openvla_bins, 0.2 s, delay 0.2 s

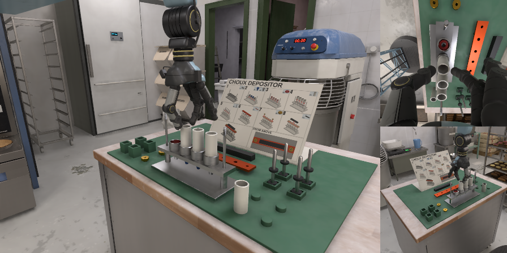R -14 -20 729, 3 96 30, 72 -23 66, 35, tips 0 -30 175, 30 100 174, 0 28 178, -30 100 175. Camera 1277, -2 -96 -28

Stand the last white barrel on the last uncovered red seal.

147 124 98 128 126 129 73 128 128 128 128 131 126 128 128 128 128 135 122
